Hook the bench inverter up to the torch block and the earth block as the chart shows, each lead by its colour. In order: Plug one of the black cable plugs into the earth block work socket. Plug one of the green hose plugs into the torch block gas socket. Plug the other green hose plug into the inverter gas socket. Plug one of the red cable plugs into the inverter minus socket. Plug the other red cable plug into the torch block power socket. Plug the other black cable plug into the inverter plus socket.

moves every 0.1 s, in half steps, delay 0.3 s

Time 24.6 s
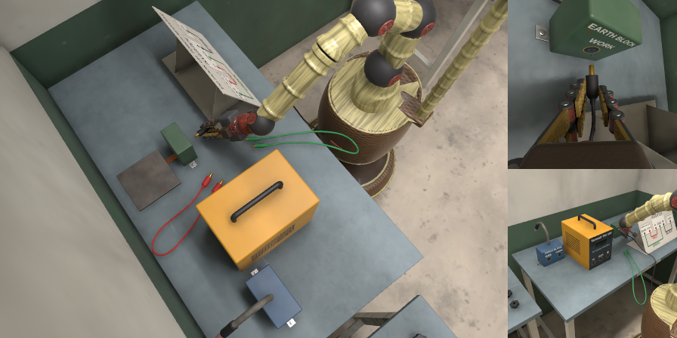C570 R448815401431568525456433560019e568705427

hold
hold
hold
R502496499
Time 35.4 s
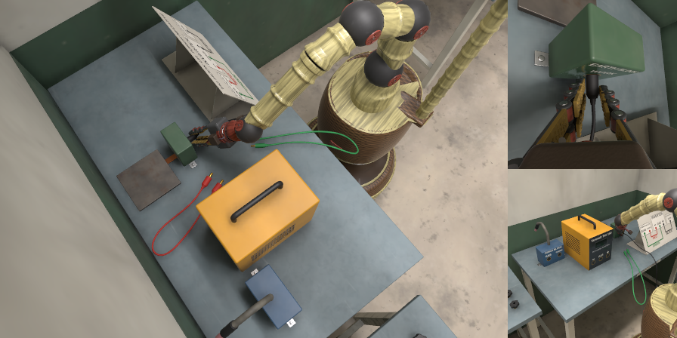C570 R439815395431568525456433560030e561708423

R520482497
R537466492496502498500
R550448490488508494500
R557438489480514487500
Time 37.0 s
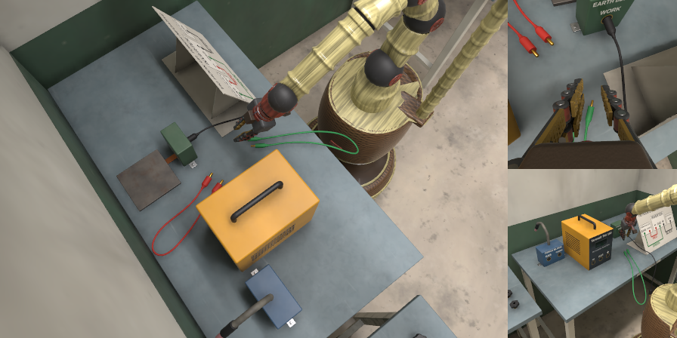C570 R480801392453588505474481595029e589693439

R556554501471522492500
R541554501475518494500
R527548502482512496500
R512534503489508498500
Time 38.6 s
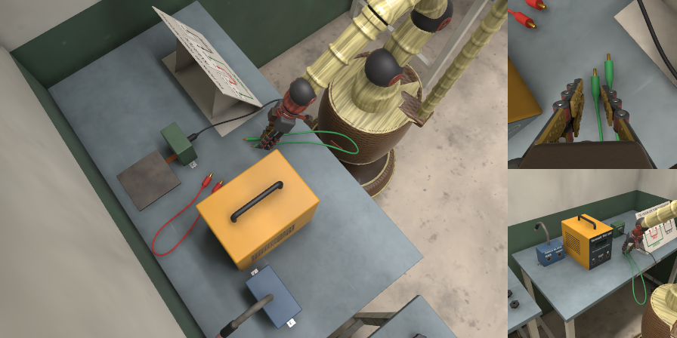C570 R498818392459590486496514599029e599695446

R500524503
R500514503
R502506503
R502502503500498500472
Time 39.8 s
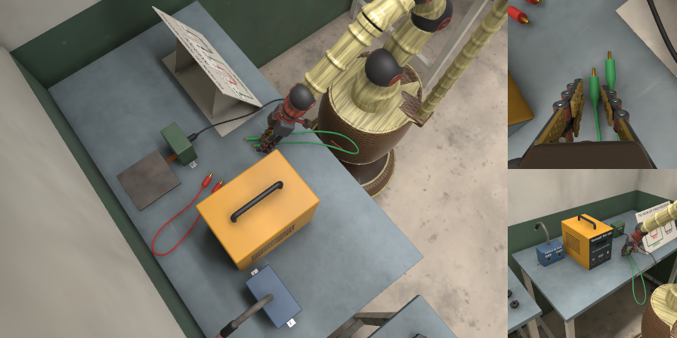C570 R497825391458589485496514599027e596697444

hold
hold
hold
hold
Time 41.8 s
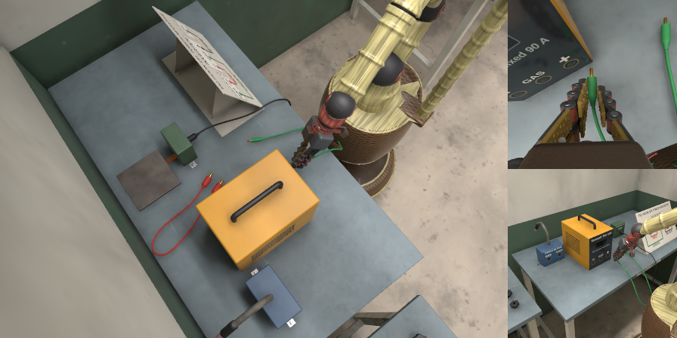C570 R527813368462589474478519596015e608695456

R569498423498484497500
R569498423499484496500
R563496417500484497500
R552498413500486497500
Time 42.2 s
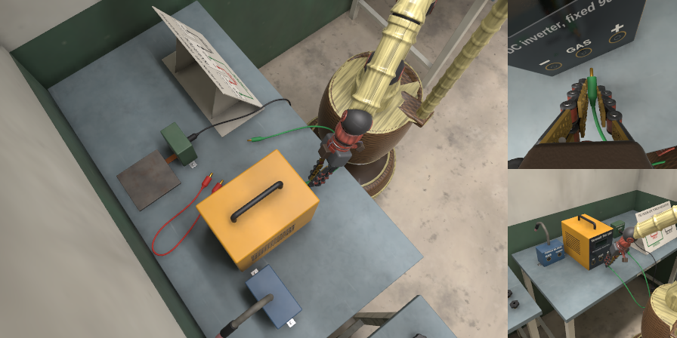C570 R542813351467589469466519592015e603695452

R540498410503486498500
R521498404503486498500
R498496401503486500500
R479498403504488502500
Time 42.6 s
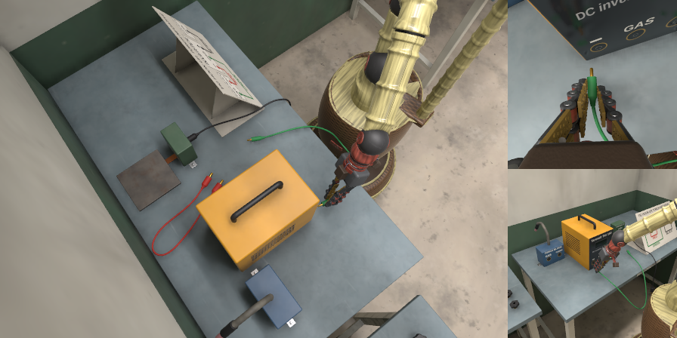C570 R552813333471590468458518589015e598695440

R468498404504490502500
R463498405504490505500
R465498406505490506500
R469496406506492508500
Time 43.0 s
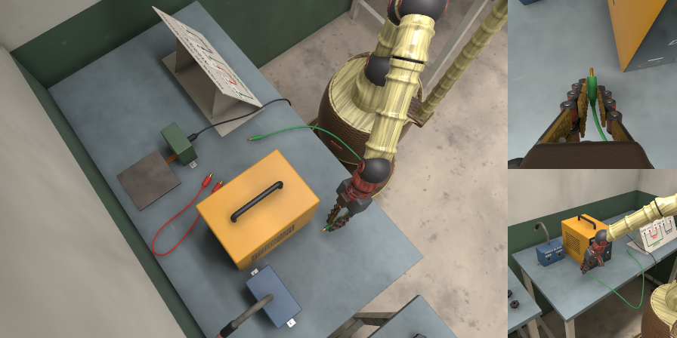C570 R549814313473592470451514586015e593697421

R471496404506494508500
R472496403506494508500
R472496406506494508500
R471494414503496508500
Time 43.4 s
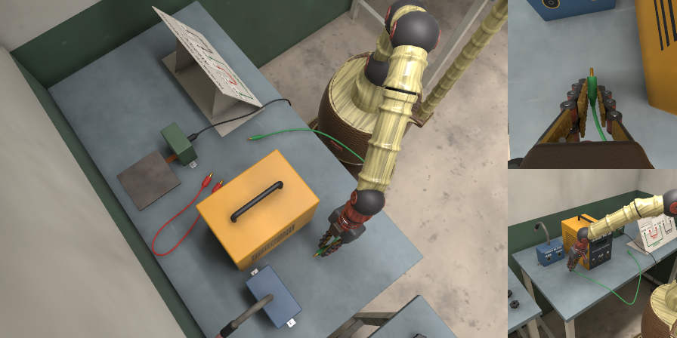C570 R543814296472592473446508584015e589701408

R470496427503496508500
R473496450
R474494469
R483494488498500501500
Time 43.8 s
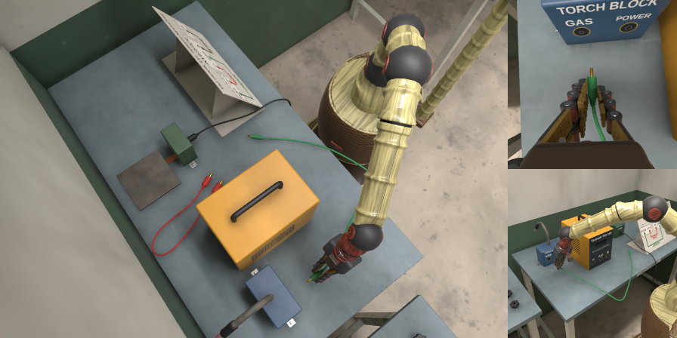C570 R537814278468592477443501582015e585708390

hold
hold
hold
hold
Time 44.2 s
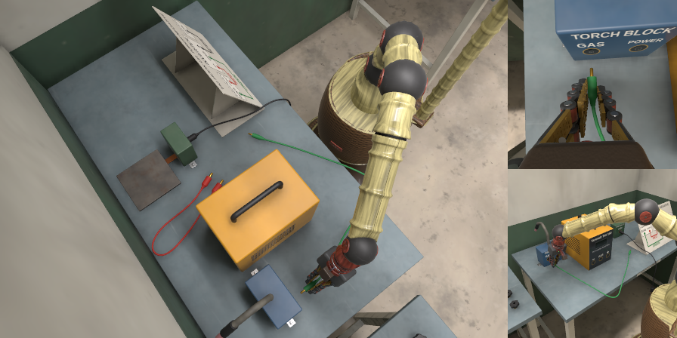C570 R533814272467592477442499582015e582712383

hold
R498496504
hold
R499494506
hold
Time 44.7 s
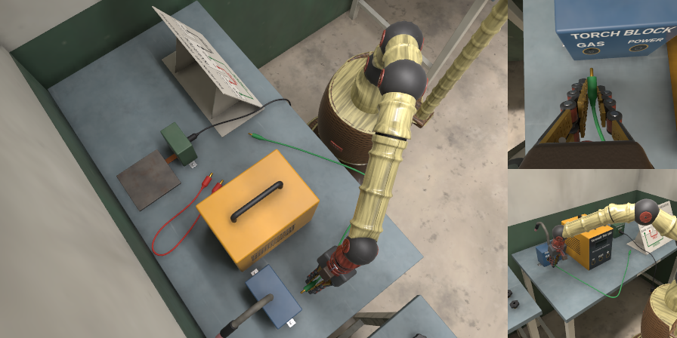C570 R533814272467591477442499582015e583712383

hold
hold
R498498501
R494498499
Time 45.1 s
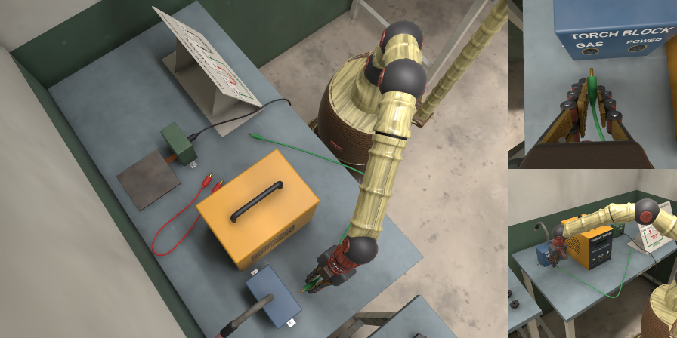C570 R533814272467591477442499582015e582712383

R490496497498500501500
R489496496
R490496497
R492496496
R491494494
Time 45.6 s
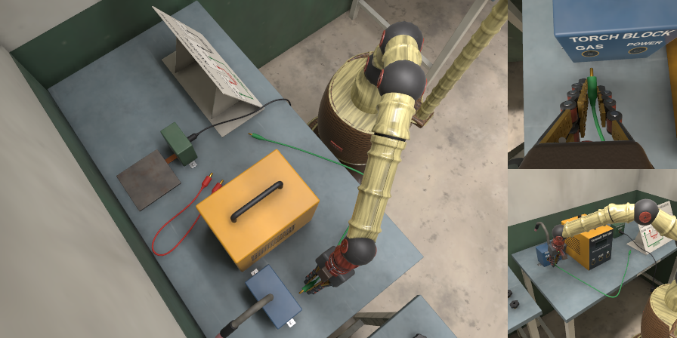C570 R531814271466591477442499582015e582713383

R491496494
R489496496
R490496497
R492494496
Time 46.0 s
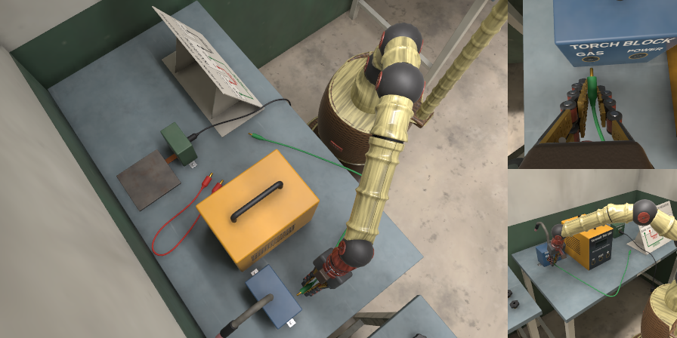C570 R530814270466591477442500582015e581714382

R492496496
R491496494
R489496496
R492496496
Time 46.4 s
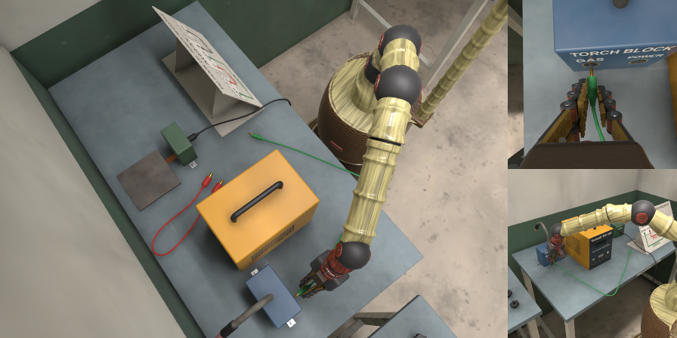C570 R528814269466591477442500582015e580714380

R492496496
R488496494
R487498492
R485498494
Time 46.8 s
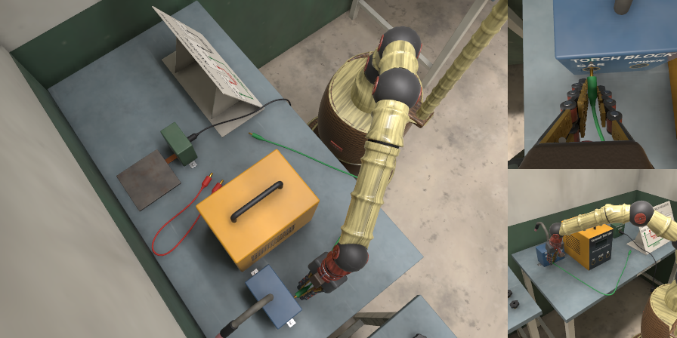C570 R526814267466591477442500582015e579715379

R487498492
R484498492
R483498490
R480498487
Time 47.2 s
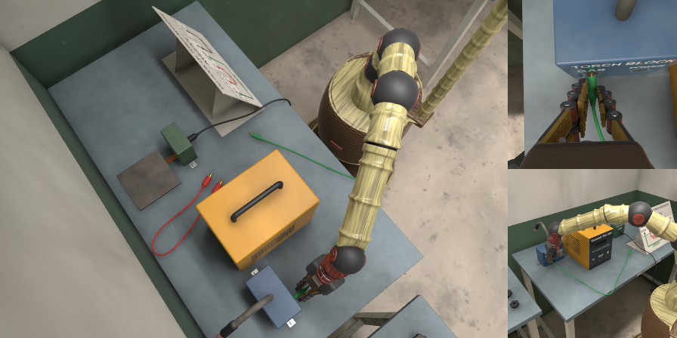C570 R525814266467592477442499582015e578717378

R478496487
R482496489
R480496487
R480496487495500506500
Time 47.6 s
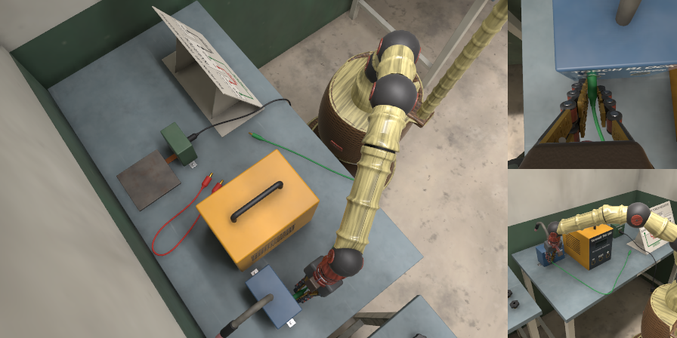C570 R524814266468592478442499582015e577718376

hold
hold
R492496496
R501496504
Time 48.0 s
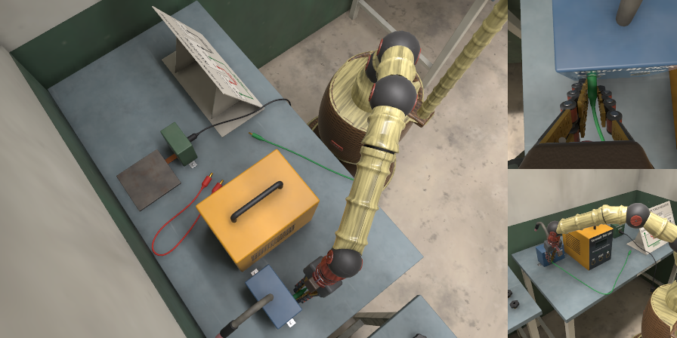C570 R524814266468592479442499582015e577719375

R502496506
R502496506
hold
hold
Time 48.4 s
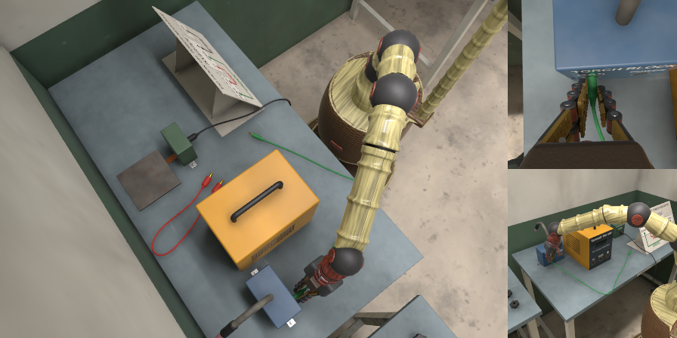C570 R524814266467591477442499582015e577718376

R501494504500500500513
hold
hold
hold
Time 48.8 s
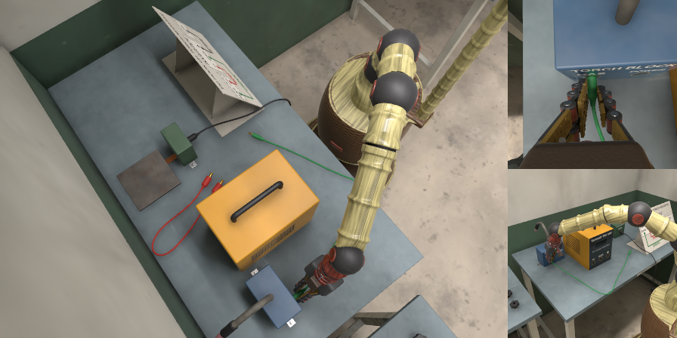C570 R524815266466591477442499581015e578717377

hold
hold
hold
hold
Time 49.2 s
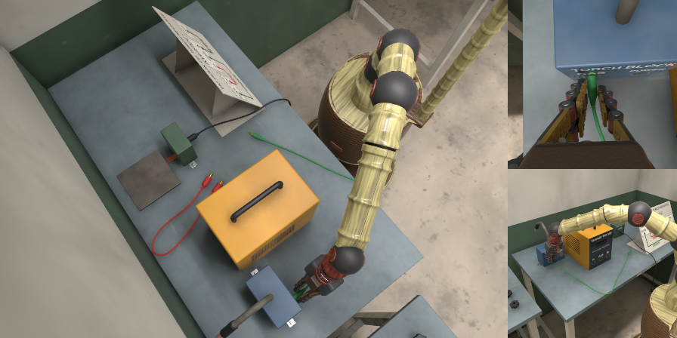C570 R524814266466591477442499581024e578717378

R502486506
R510468510
R518454524499502498500
R525456539498504497500
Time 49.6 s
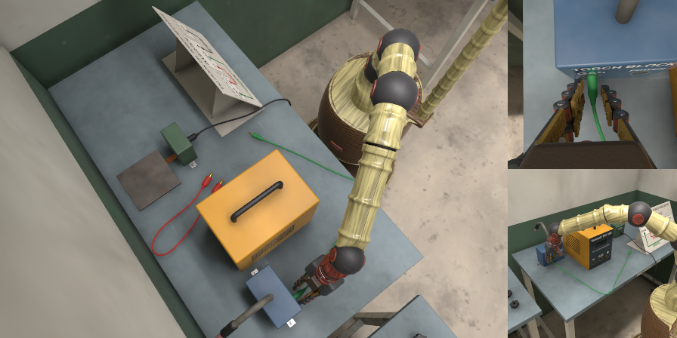C570 R524814266466591477442499581028e578716378

R529468561494508495500
R534480585492512493500
R540490603491516492500
R542494609491516492500
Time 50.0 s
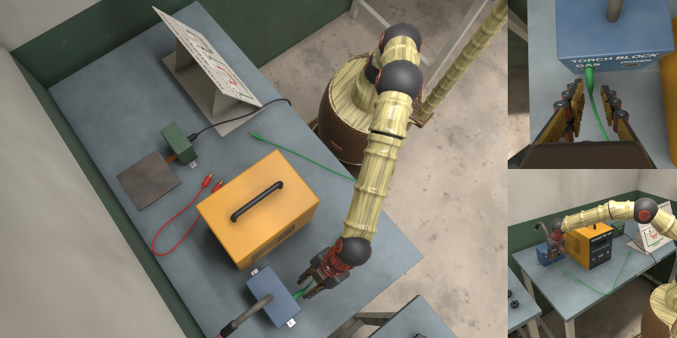C570 R529807273467591475444502583028e581710386

R542498609491518492500
R540500610494520492500
R542500611494520492500
R542498611492520493500
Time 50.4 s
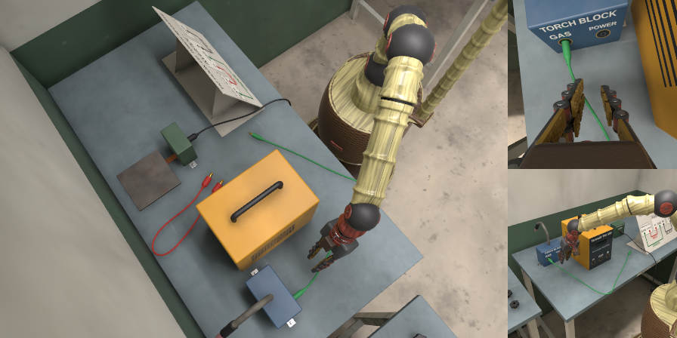C570 R536805290468591472452510587028e586702400

R537496612494520495500
R528494614495522496500
R511496614496522495500
R490496613498524497500
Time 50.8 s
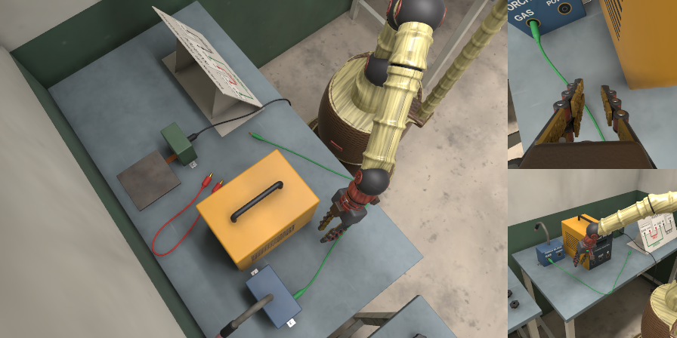C570 R545806312468590471465518592028e592696420

R467498612498524497500
R451500607499524498500
R437500603500524500500
R429500596500526500500
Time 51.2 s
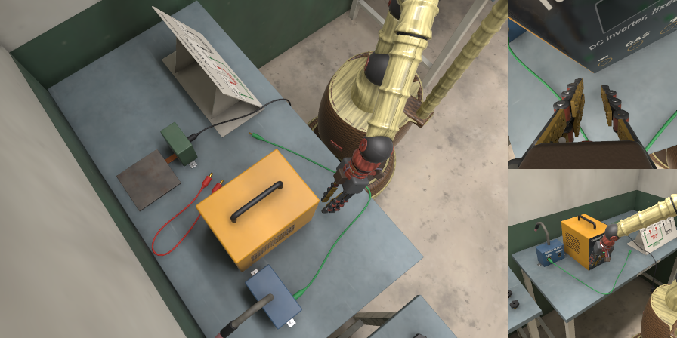C570 R545805337465590473482522596028e599694444

R425496594503528500500
R424492592503528500500
R423490591504528502500
R421492592504528502500
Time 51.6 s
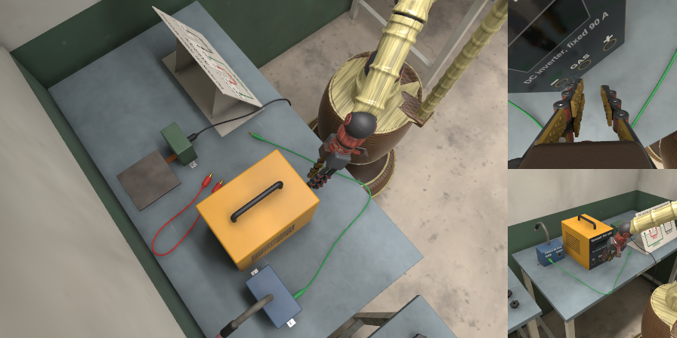C570 R533806357462590478498523597028e604694453

R419494591507528502500
R419496591508528501500
R417504590508528501500
R418512587508528501500
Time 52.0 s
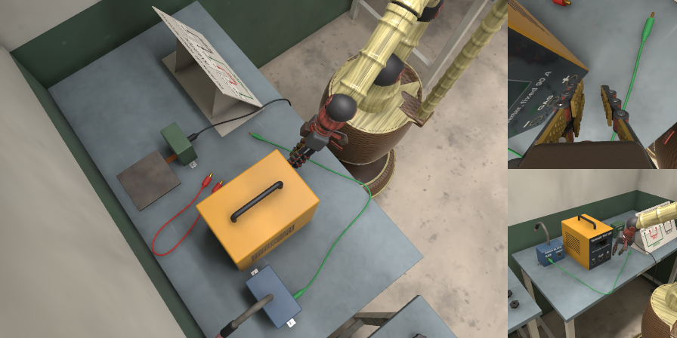C570 R520805372459590485514522596028e606694455

R421526582508528501500
R425538574508526501500
R443546558508522501500
R465546536506516501500
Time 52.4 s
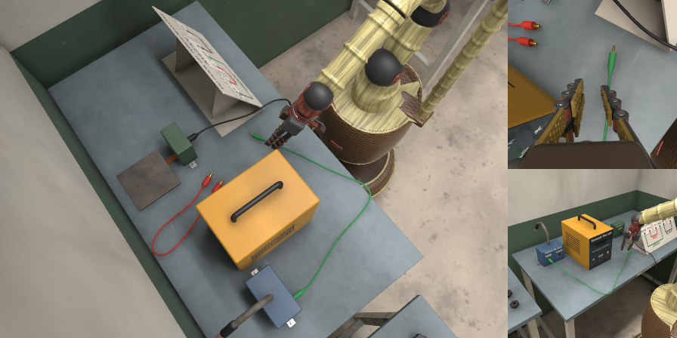C570 R504807390458591497532518593028e605694451

R485534516504508502500
hold
hold
hold
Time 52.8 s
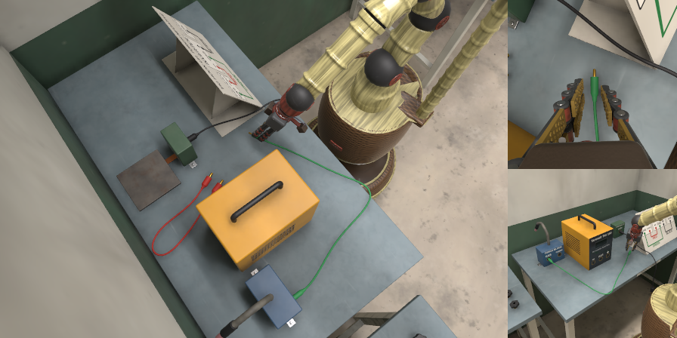C570 R495817400459591506544514589028e597695444

hold
hold
hold
R501498502
hold
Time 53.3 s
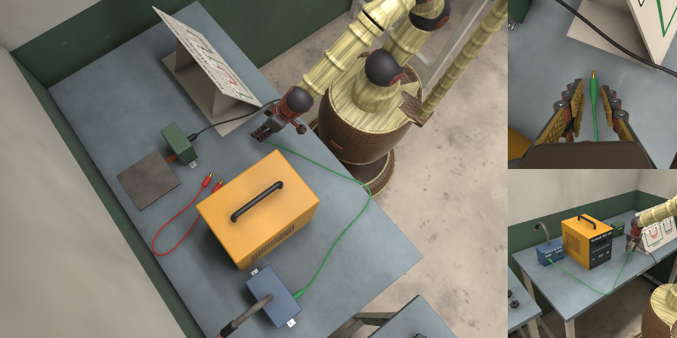C570 R495818400458590507544514589028e596696443

hold
R500508500500504500500
R497518500500508503500
R498528501
R498528501
R501524502
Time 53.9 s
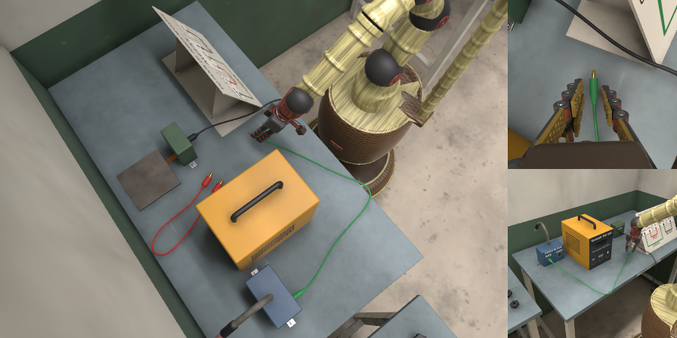C570 R495819399458590508546514588028e595696443

R501516502
R501506502
hold
hold
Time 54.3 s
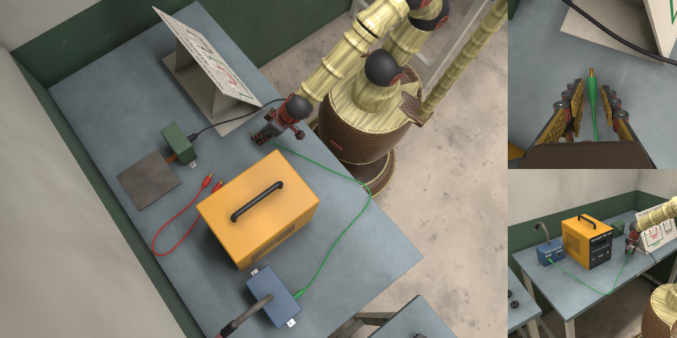C570 R494824399457590509547514587028e592698441

R500504503499500498473
hold
hold
hold
hold
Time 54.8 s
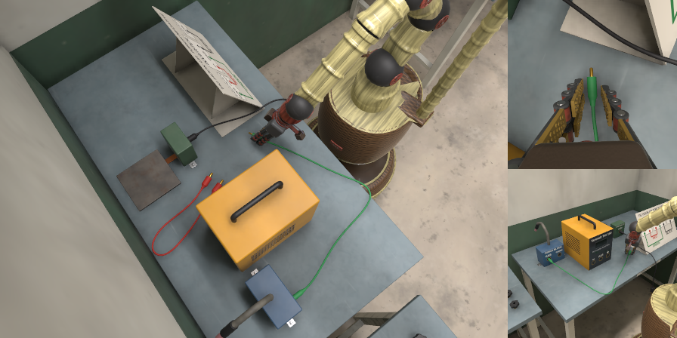C570 R494824399457590509547514587028e592698440

hold
hold
hold
hold
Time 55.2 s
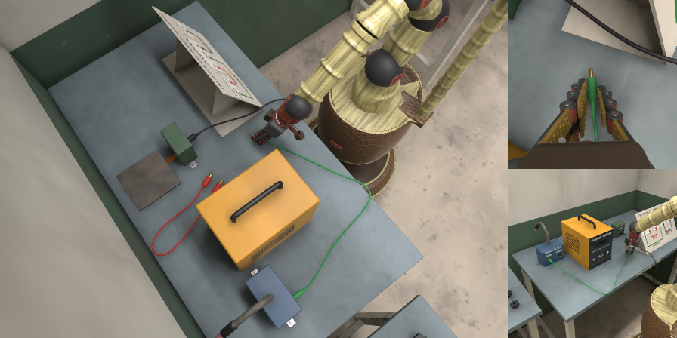C570 R494825399457590508547515587016e592698440

hold
R505484506
R506464505502496499500
R515444494500484500500
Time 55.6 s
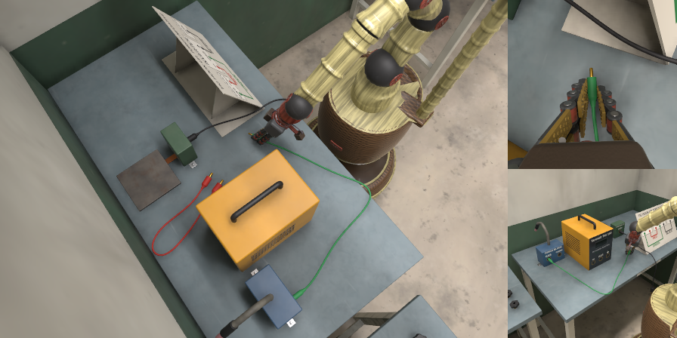C570 R494825399457590508547515587015e592698441

R531442484502474499500
R546450475502466499500
R556460465503460498500
R561474459503458498500
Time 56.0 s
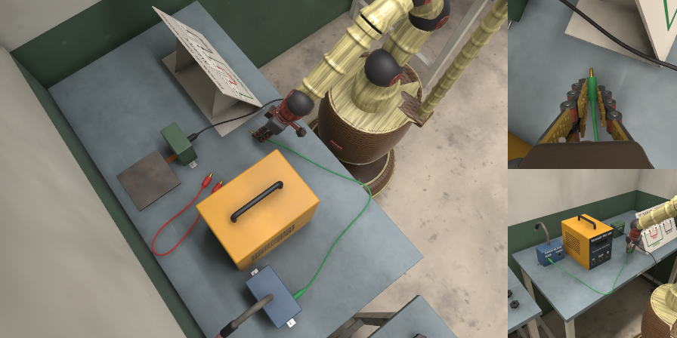C570 R496818398457590505541514590014e598695445

R565486453503458498500
R565496451503458498500
R563502445505458496500
R563504440505458496500
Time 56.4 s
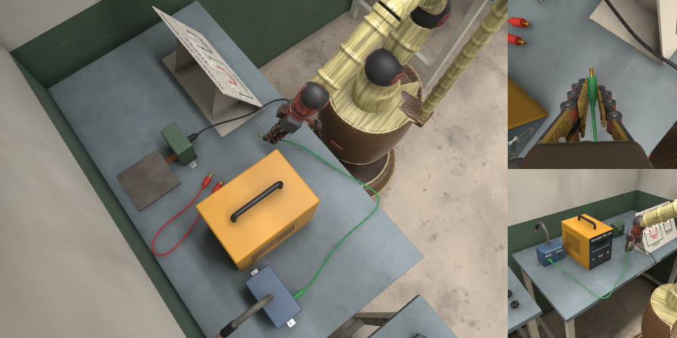C570 R505811392457590497519512597014e605694450

R564506439506458495500
R563506440506458495500
R560504440508458497500
R559506438506458498500
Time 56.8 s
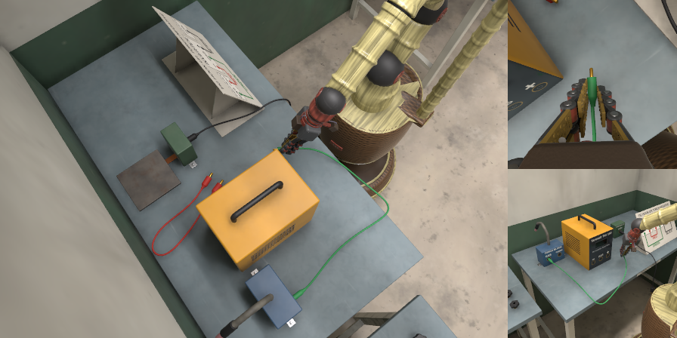C570 R518811381460591489491508599014e607693453

R557504439506458498500
R552506443506462498500
R543504445506466498500
R522502456504476499500
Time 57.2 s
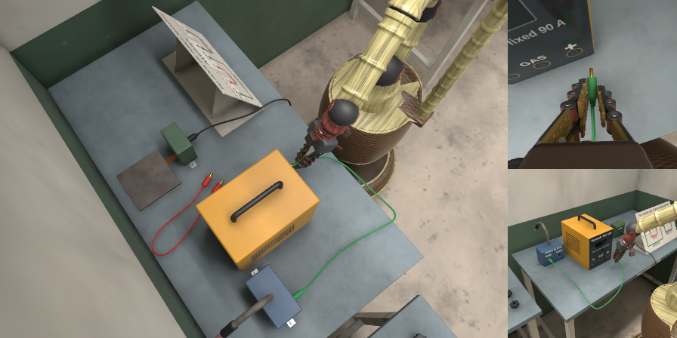C570 R530813368465592484464503593014e604692452

R500498467500486500500
R492498483
R496498495500498500500
hold
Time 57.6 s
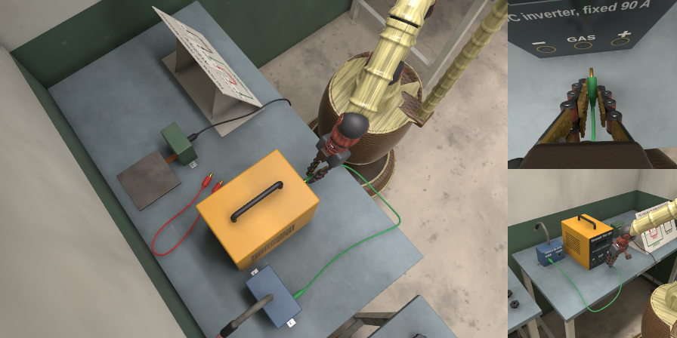C570 R537814356470593481443498582014e600692446

hold
hold
R496496501
R493496500
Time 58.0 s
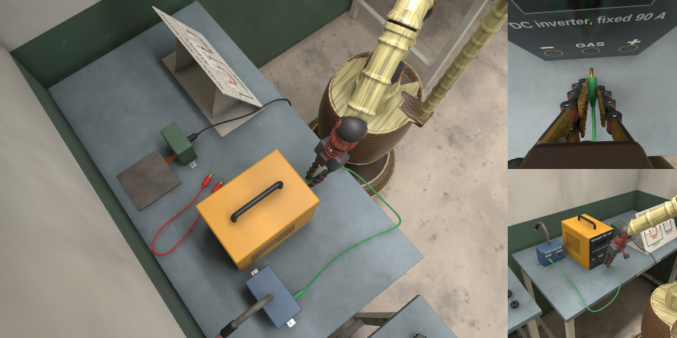C570 R537814355470593480442499581014e599692445

R490494497
R492496496
R491496494
R489496496498498501500
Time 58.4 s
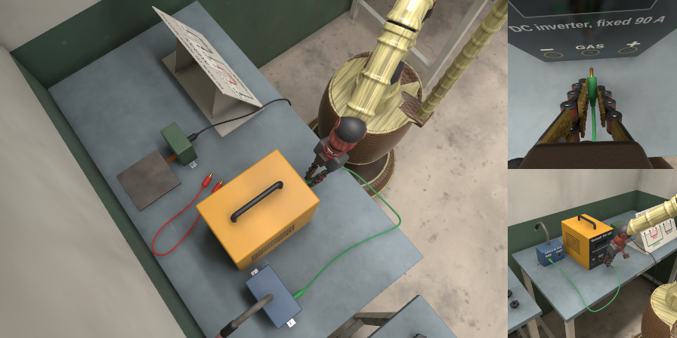C570 R536814355470593480442499582014e599692445

R489496496
R492496496
R492496496
R492496496
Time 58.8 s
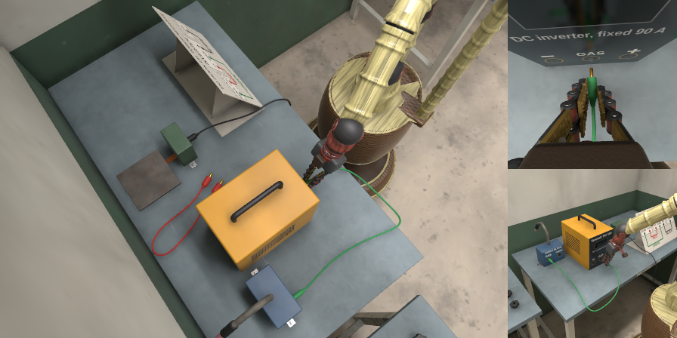C570 R534814353470593480441499581014e598692443

R490496497
R490498497
R490496497
R491498494
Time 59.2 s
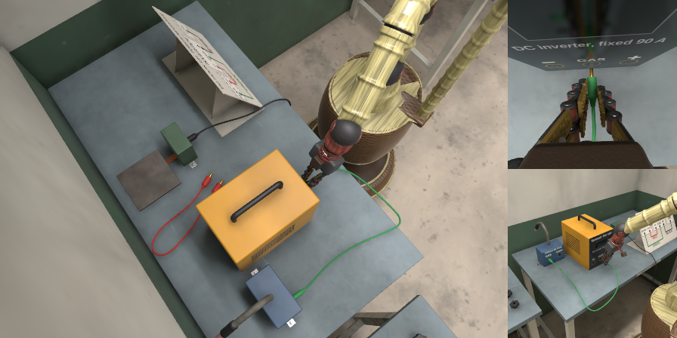C570 R532814352470593480441499581014e597692441

R491496494
R491496494
R490496493
R487496492
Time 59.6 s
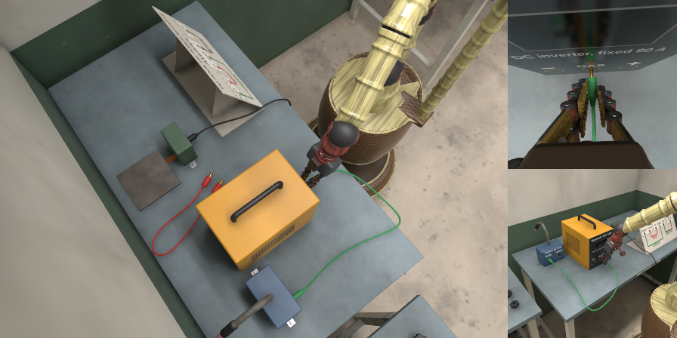C570 R530814350470593480442499581014e596692439

R486498491
R488498494
R486498491
R483498488
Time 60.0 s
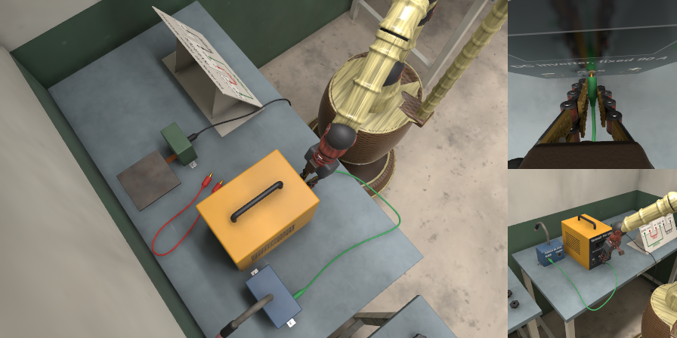C570 R529814349471594480442499581014e595692438

R480498487
R479496486
R482496489
R480496487
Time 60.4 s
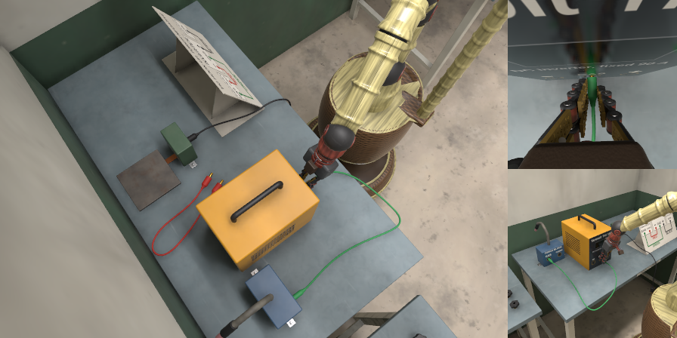C570 R528814349471594481441499581014e594692436

hold
hold
R491496494
R501496502
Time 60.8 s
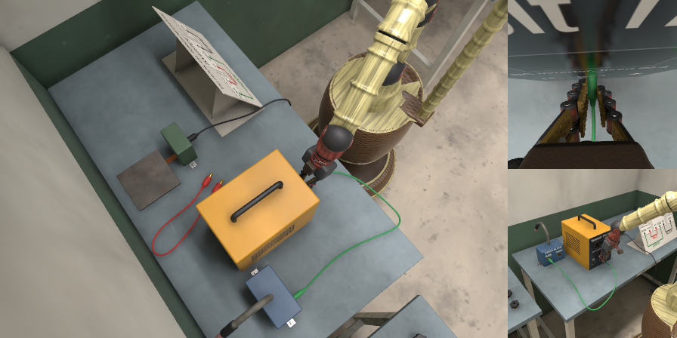C570 R528814349472594481441499581014e593692435

R502496503
hold
hold
R500496503498500501517
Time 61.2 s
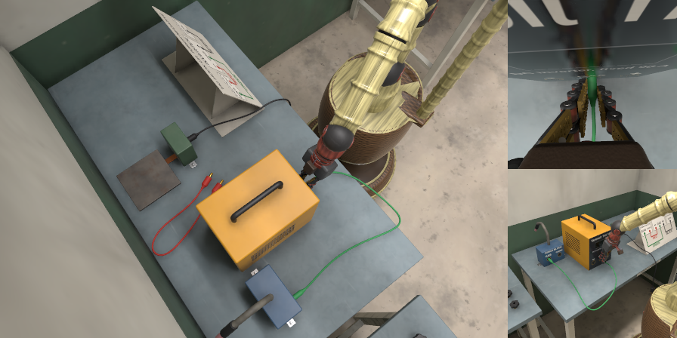C570 R528814349471594480441499581014e594692436

hold
hold
hold
R502496503500500500500
hold
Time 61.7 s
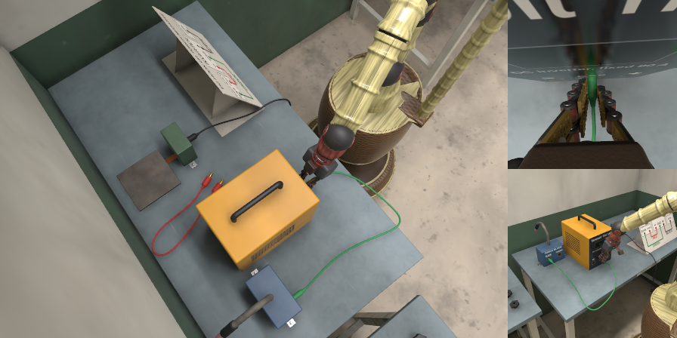C570 R528814349470593480441499581015e594692437

hold
hold
R502486506
R510468510
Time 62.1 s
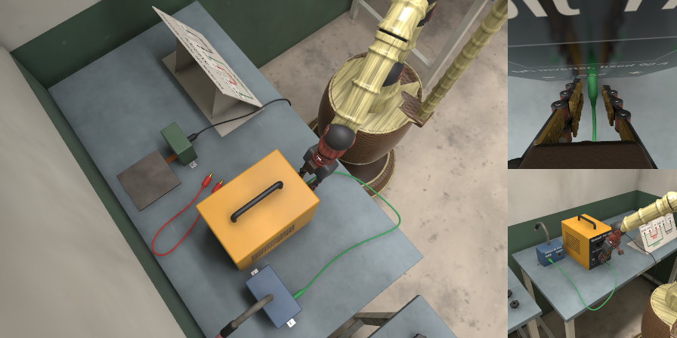C570 R528814349470593480441499581032e595692438

R512452519499506498500
R508446527498516497500
R498450537498528497500
R486456548499536496500
R477462555499538496500
